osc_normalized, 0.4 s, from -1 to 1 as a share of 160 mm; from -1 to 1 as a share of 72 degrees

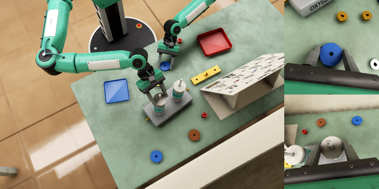R 761 -137 203, 67 7 -74, 11 -99 0, 55. L 559 31 16, 47 -47 -75, -71 -71 0, 55. Base. Camera 1042 -342 1155, -33 15 -93, 51 86 -5

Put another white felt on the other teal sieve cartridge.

[0.002, -0.004, -0.104, 0.000, 0.000, 0.000, 0.18, 0.000, 0.000, 0.000, 0.000, 0.000, 0.000, 0.16, 0.000, 0.000, 0.000]
